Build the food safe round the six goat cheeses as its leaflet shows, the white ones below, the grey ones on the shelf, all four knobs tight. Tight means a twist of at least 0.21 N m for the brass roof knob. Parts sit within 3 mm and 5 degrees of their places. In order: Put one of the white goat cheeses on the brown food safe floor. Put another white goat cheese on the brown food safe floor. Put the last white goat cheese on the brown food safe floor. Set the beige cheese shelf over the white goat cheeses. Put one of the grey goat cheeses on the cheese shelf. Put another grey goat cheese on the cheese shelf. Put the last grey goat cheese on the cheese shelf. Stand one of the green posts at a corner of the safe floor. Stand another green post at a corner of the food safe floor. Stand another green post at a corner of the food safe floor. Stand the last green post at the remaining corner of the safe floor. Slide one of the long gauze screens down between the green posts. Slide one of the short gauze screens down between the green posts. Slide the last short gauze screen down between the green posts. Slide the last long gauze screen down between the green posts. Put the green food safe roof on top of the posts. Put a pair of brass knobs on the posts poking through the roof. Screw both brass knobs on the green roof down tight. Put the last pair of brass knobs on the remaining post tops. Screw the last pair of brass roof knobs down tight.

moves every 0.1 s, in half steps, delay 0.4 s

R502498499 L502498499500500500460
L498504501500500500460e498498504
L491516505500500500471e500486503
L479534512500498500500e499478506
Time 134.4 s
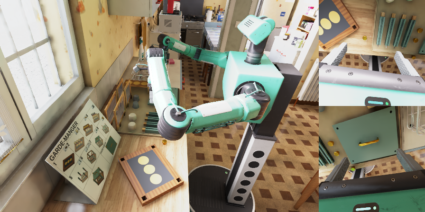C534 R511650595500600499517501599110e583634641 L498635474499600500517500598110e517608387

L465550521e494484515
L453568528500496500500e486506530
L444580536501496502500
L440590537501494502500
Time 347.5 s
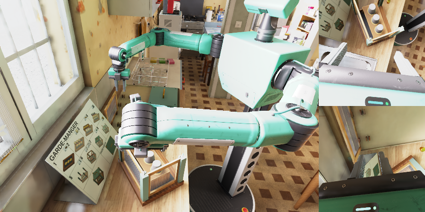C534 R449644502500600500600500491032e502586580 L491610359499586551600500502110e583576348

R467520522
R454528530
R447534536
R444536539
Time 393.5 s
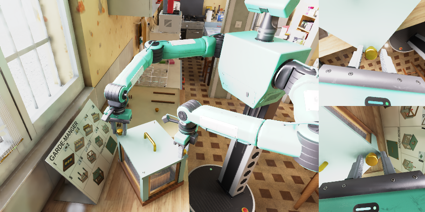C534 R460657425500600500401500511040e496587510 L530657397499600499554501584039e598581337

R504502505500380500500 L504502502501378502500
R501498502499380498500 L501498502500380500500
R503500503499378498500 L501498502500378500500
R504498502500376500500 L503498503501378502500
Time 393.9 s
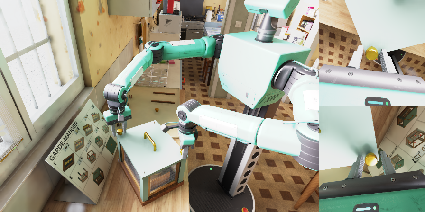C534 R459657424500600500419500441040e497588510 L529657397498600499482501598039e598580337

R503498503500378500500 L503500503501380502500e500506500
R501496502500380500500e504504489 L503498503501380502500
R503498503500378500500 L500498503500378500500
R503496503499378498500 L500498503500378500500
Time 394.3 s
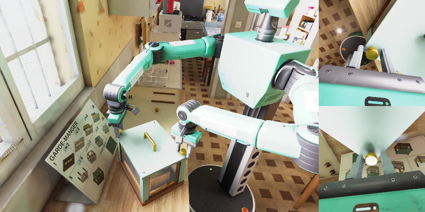C534 R460657424501600500495500400040e497589510 L530657397499600499412500548039e598583337

R503502503499378498500 L503500503500378500500
R500498503499378498500 L501498502501378502500
R503498503500378500500 L501498502498378501500e497504500
R503498503498380501500 L503498503500378500500
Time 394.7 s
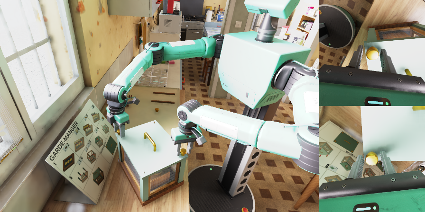C534 R460657424500600501581500442040e497589510 L530658397499600499412499453039e599584337

R503498503500380500500 L503498503500380500500
R501498504499380498500 L501500502500380500500e497502500
R501498502499380498500 L501498502498380501500
R503498503500378500500 L501498502498378501500
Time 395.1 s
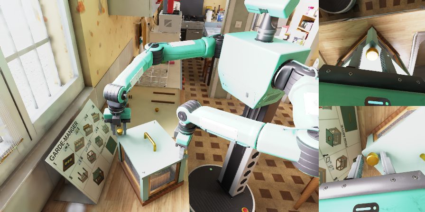C534 R460657424500600501596500527040e497590510 L530658397499600499482499402039e599585337

R503496503500376500500 L503498503501376502500
R503496503500378500500 L503498503501378502500
R503498503500380500500 L501498502500380500500e497504503
R501500502500382500500 L500498503500382500500
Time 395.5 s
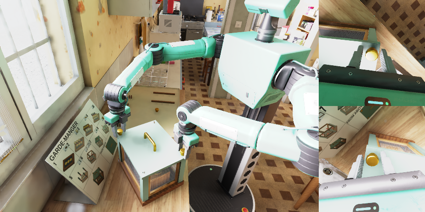C534 R460657424500600500541500591040e497591510 L530658397499600499564500423039e599586337

R501500502500400500500 L503500503500400500500
R503502503500422500461 L503502503500422500461
R503496503500456500500 L501496502500456500500
R503496503500484500500 L501498502500484500500
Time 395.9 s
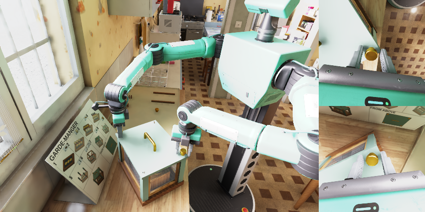C534 R460657424500600500464500593040e497590511 L530657397499600499600501491039e600587336

hold
R503498503500506500500 L503498503500506500500
R503498503500530500500 L503498503500530500500e493492501
R503498503500560500500 L503498503500560500500
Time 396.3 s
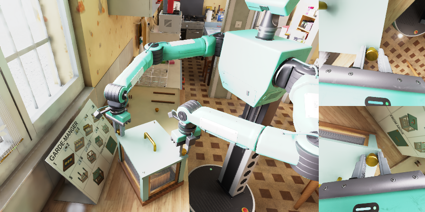C534 R460657424500600500419500558027e497590510 L530658397499600499588501547026e600589337

R503498503500590500500 L503498503500590500500
R501498502500610500500 L501498502500610500500
R503498503500620500500 L501498502500620500500e493490504
R503498503498620501500e502498493 L503498503498620501500
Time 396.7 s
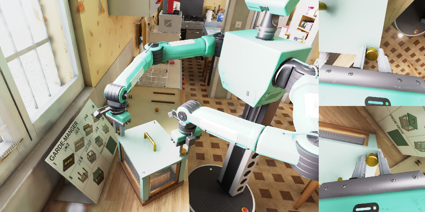C534 R460657424500600500428500569027e497591510 L530658397499600499594501535026e600587336

R503498503498620501500 L503498503498620501500
R503498503500622500500 L500498503500622500500
R504498502500622500500 L501498502499622498500
R503498500500622500500 L503498503500624500500
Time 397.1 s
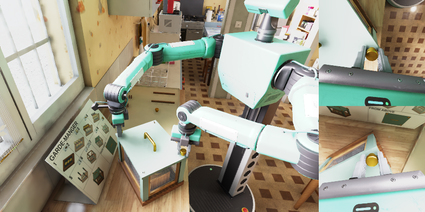C534 R460657424500600501499499600027e497591510 L530658397499600500590501457026e599585337

R503498500500622500500 L503498503500624500500
R503498503500622503500 L501498502500620500500
R503498503500622503500 L501498502500620500500e496494501
R503498503500624500500 L503498503500622500500
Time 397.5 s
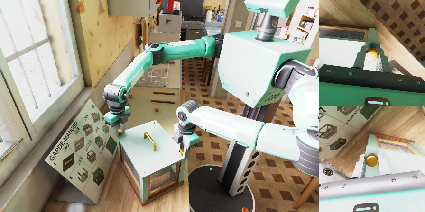C534 R460657425500600500569500572027e497590510 L530658397499600499535499406026e599585337

R501498502500622500500 L503498503499622498500
R503498503501620502500e504494492 L503498503499622498500
R503498503501622502500 L501498502500622500500
R503498503501620502500e504500492 L501498502500620500500e495494504
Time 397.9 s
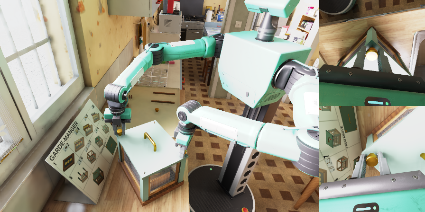C534 R460657424500600500600500491027e497590510 L530658397499600499449499414026e599585337

R500498503501622502500 L501498502499622498500
R500498503500622500500 L501498504499622498500
R501498504500622500500 L503498503499622498500
R501498504501622502500 L503498503500622500500e497496503
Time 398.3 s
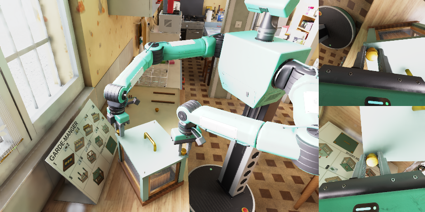C534 R460657424501600500547500412027e497589510 L530658397499600499400499497026e599583337

R503498503501622502500 L503498503500622500500
R503498503501622502500e503498487 L503498503499622498500
R503498503500620500500 L501498502499620498500
R503498503500618500500 L501498502500616500500e498496501
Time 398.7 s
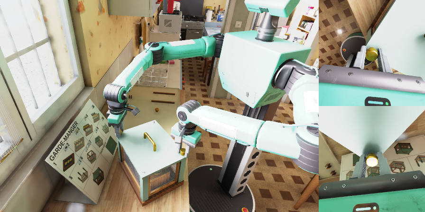C534 R460657424501600500471500404027e497589510 L530658397499600499427500568026e598583337

R503498503500600500500e503502487 L503498503500600500500
R503498503500580500500 L503498503500580500500
R503498503500546500500 L501498502500546500500
L503498503500516500500
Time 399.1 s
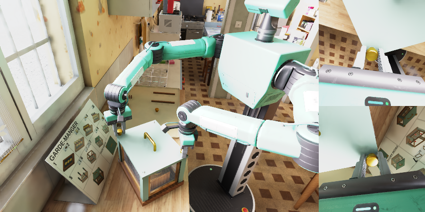C534 R460657424500600500407500463027e497588510 L530658397499600499507501600026e598582337

hold
hold
R503498503499500498515 L501498502500500500514
R503498503499500498513 L501498502500500500513
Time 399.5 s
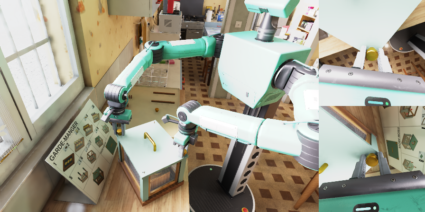C534 R460657424500600500402500519027e497588510 L530658397499600499560501580026e598580337

hold
hold
R501498502500496500500 L503498503500496500500
R503498503500470500500 L503498503500470500500
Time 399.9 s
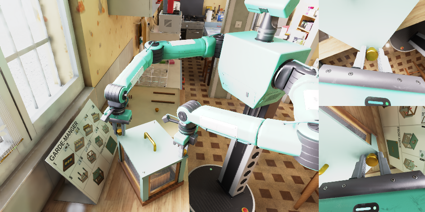C534 R460658424500600500402500520037e497588510 L530658397499600499561501579032e598581337

R503498503500440500500 L501498502500440500500
R501498504500410500500 L501498502500410500500
R503498503500390500500 L501498502500392500500
R503498503500380500500 L503498503500380500500
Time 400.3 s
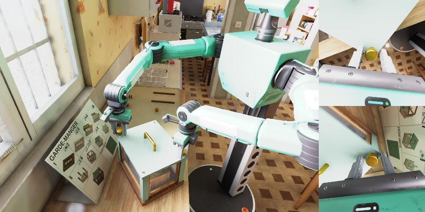C534 R460657424500600500401500517040e497588510 L530658397499600499558501581039e598581337

R503498503500378500500 L503498503498378501500e496506501
R501498502500380500500 L503498503498380501500
R501498502500380500500 L500498503501380502500e495500504
R503500503499378498500 L501500502501378502500
